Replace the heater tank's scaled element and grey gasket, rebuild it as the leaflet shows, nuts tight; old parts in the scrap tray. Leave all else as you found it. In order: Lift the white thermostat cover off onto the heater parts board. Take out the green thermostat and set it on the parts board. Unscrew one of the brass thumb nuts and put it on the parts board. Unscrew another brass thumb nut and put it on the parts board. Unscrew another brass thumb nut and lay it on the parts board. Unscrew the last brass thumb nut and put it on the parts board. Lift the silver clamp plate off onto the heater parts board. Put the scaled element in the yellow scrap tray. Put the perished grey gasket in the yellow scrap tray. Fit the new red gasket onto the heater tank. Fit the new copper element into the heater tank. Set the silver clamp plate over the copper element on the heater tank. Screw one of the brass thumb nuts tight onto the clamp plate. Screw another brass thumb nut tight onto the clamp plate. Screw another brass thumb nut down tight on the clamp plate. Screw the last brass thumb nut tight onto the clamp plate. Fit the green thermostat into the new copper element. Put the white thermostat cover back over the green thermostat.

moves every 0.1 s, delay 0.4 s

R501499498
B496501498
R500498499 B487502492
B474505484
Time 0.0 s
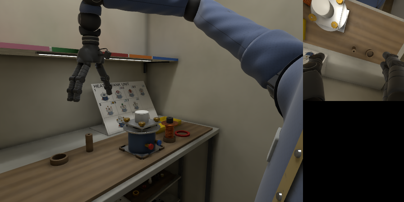C510 R445524422500600500453500412153t500408677i515590678m485590678e547433456

B462507476
B452509470
B444511465
B440513462
B439513462
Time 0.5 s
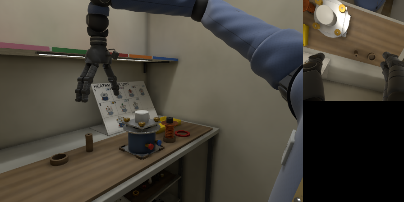C510 R455524422500600500450500413153t500408677i515590678m485590678e557433452

B442512463
B446511466
B453509471
B463507477
B476504485
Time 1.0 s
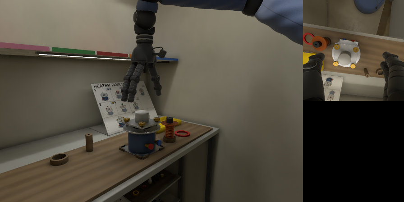C510 R499523415500600500439500421153t500408677i515590678m485590678e601433433

B488502493
hold
hold
hold
R503496496
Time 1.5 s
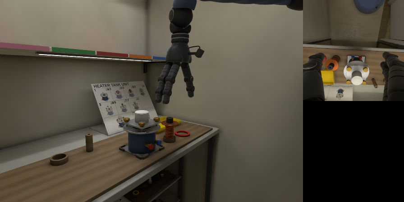C510 R525524408499600500432500426153t500408677i515590678m485590678e632433416

hold
hold
hold
hold
hold
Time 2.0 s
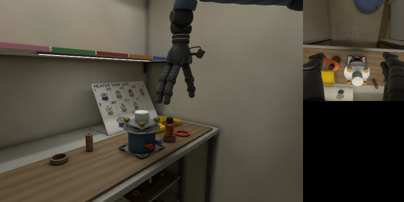C510 R526524408500600500432500426153t500408677i515590678m485590678e633433415

hold
R500496498
R500491498e500495501
R500486499e500488502
R500481498e500483502
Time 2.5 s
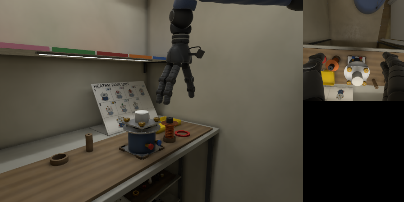C510 R525524409500600500432500426153t500408677i515590678m485590678e633433415

R500477498e500482502
R500472498e500480500
R500474499e500481500
R500478499e500482501
R500480498e500482502
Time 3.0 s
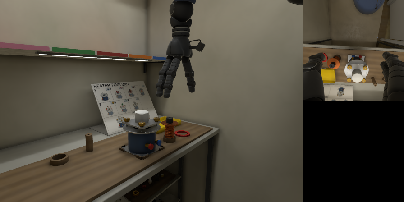C510 R525517408500600500432500426153t500408677i515590678m485590678e633428415

R500478498e500481502
R500478498e500481502
R500477498e500481502
R500477498e500481501
R500478499e500482501
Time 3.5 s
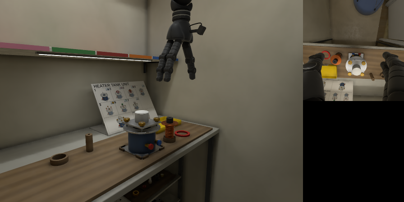C510 R525505409500600500432500426153t500408677i515590678m485590678e633416415

R500479499e500482501
R500479498e500482502
R500477498e500481502
R500476498e500481502
R500477498e500481501
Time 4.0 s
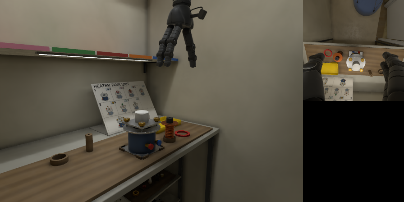C510 R525493409500600500432500426153t500408677i515590678m485590678e633404415

R500480498e500482501
R500480498e500483502
R500479498e500483502
R501482498e500484503
R501488498e500488503
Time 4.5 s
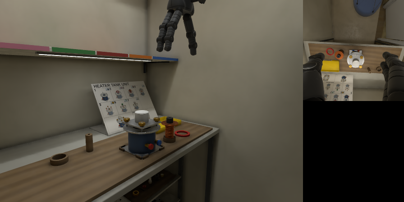C510 R525482409500600500432500426153t500408677i515590678m485590678e633393415

hold
hold
hold
hold
hold
